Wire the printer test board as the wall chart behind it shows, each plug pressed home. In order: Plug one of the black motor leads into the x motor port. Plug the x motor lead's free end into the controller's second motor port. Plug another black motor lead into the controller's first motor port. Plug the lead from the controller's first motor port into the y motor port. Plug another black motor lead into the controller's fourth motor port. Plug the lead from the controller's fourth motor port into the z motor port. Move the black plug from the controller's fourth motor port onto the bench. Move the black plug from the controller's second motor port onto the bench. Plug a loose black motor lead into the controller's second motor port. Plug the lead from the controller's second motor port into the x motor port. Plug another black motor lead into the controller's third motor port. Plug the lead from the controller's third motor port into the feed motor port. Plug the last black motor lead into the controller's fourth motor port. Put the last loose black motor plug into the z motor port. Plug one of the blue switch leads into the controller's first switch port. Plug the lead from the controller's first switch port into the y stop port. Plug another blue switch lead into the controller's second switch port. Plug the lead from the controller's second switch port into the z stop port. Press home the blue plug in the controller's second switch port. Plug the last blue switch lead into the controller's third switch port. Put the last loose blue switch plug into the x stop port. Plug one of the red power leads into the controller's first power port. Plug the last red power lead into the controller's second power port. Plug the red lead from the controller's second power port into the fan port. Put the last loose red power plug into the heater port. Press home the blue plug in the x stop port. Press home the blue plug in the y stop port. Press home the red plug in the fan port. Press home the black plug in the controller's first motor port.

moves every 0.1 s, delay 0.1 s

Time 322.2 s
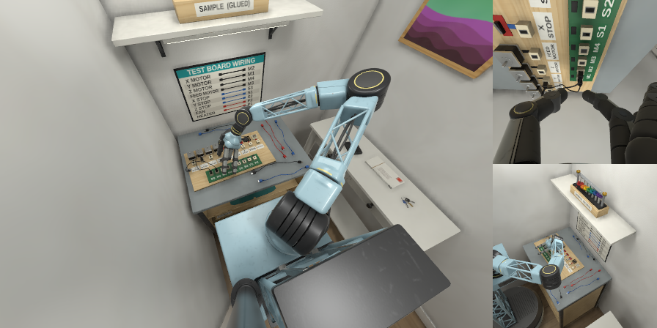C557 R466689387451584476540497408026t500474676i530625657m500524678r470622660e604585383

R489529486r500503497
R488526489
R489521492
R492515496
R495510498r500503497
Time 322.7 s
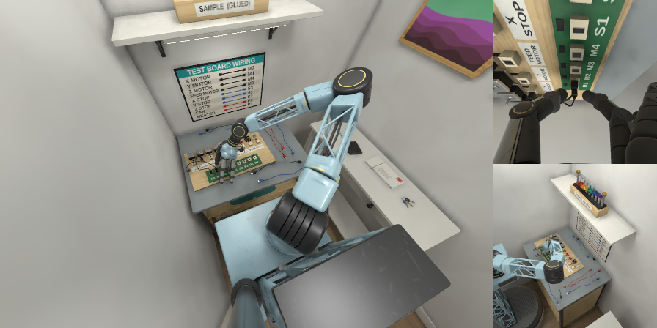C557 R461703380451584475540496409027t500474676i530625657m500524678r470621660e595588390

R498505499
Re500502501
Rr500503497
hold
Rr500503497
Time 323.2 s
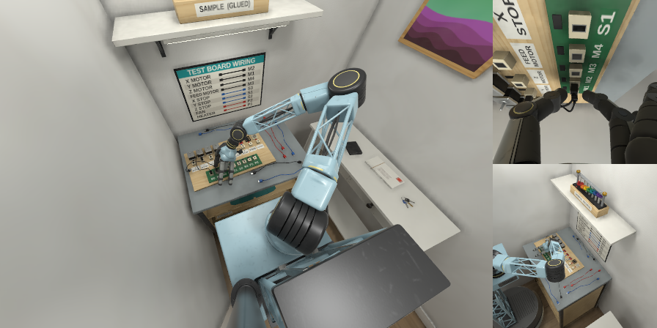C557 R460706380451584475540496408027t500474676i530625657m500524678r470619662e593589391

Rr500503497
Rt500501500m500499500r500506495
R499502499t500503499i500499501m500496499
R497505498t500501500i500499500m500499500
R497507498t500502500m500498500
R498507499t500507498i500498501m500490497r500498501
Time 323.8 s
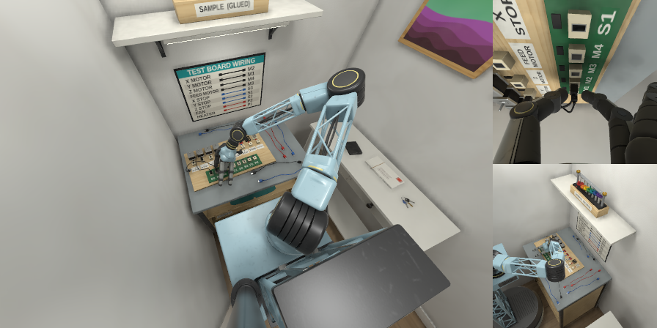C557 R459707379451584475540496408023t500475676i530622659m500522677r470624658e592590392

R499504499t500501500i500504497m500499500r500500499
Ri500503497m500502501
Rt500497501i500506494r500503498
Rt500500501m500501501
Rt500504500m500496500
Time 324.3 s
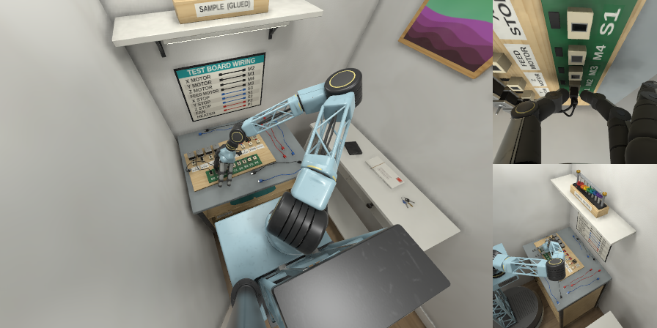C557 R459708379451584475540496408020t500477676i530619662m500521678r470626656e591590392

Ri500506495m500496500
Rt500505500m500496500
Rt500499500m500496500
Rm500496500
Rt500503499m500496499
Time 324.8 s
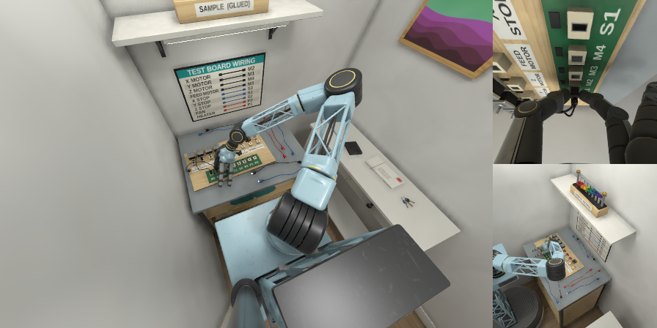C557 R459708379451584475540496408013t500480676i530624658m500517678r470625657e591590392

Rt500511496i500497503m500487494r500497503
Rt500517494i500493506m500478490r500493506
Rt500517493i500491508m500476488r500491508
Ri500492506r500492506
Ri500491506m500476488r500492506
